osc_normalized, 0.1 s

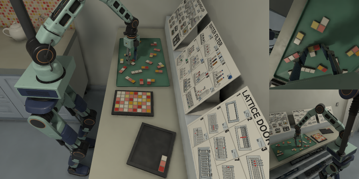R 430 356 31, 0 0 -100, 62 78 0, 60. Base. Camera 515 -697 835, -4 69 -73, 100 7 1

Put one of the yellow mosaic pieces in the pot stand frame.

[0.000, 0.005, -0.007, 0.000, 0.000, 0.000, 0.38, 0.000, 0.000, 0.000]
